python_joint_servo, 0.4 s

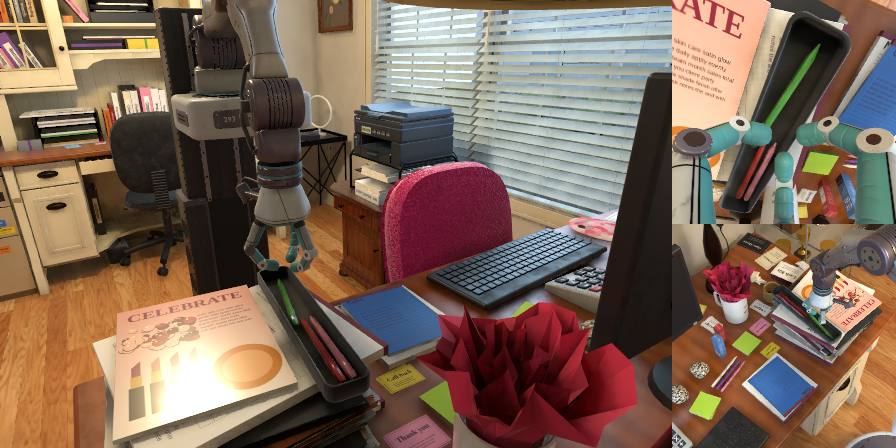R joints 9 69 75 37 -86, 505 -70 176, 1 0 -100, 22 98 0, 22, tips 0 -18 111, 15 9 111, -15 9 111. Torso joints 805. Camera 1042 -287 465, -81 46 -36, 50 87 -3
arm.servo_j([0.157, 1.196, 1.301, 0.638, -1.509])
arm.gripper.move(0.022)
arm.move_thumb(0.000, -0.018, 0.111)
arm.move_index(0.015, 0.009, 0.111)
arm.move_middle(-0.015, 0.009, 0.111)
torso.move(0.805)

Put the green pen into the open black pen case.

arm.servo_j([0.150, 0.944, 1.606, 0.589, -1.502])
arm.move_thumb(0.000, -0.017, 0.111)
arm.move_index(0.016, 0.009, 0.111)
arm.move_middle(-0.016, 0.009, 0.111)
